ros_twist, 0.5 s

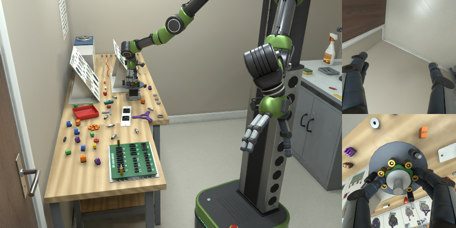R 438 -660 917, -1 -1 -100, 65 76 -1, 58, tips 0 -34 146, 12 40 147, -12 41 147. L 531 685 1185, 33 34 -88, -94 6 -33, 126, tips 0 75 145, 12 -74 147, -12 -74 147. Base. Camera 1101 1259 1654, -39 -81 -43, -90 43 1

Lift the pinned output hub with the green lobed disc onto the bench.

right_twist: {linear: {x: 0.000, y: 0.000, z: 0.000}, angular: {x: 0.00, y: 0.00, z: 0.00}}
right_gripper: {position: 0.042}
right_thumb: {thumb_x: 0.000, thumb_y: 0.004, thumb_z: 0.000}
right_index: {index_x: 0.000, index_y: 0.000, index_z: 0.000}
right_middle: {middle_x: 0.000, middle_y: 0.000, middle_z: 0.000}
left_twist: {linear: {x: 0.000, y: 0.000, z: 0.000}, angular: {x: 0.00, y: 0.00, z: 0.00}}
left_gripper: {position: 0.126}
left_thumb: {thumb_x: 0.000, thumb_y: 0.000, thumb_z: 0.000}
left_index: {index_x: 0.000, index_y: 0.000, index_z: 0.000}
left_middle: {middle_x: 0.000, middle_y: 0.000, middle_z: 0.000}
cmd_vel: {linear: {x: 0.000, y: 0.000}, angular: {z: 0.000}}
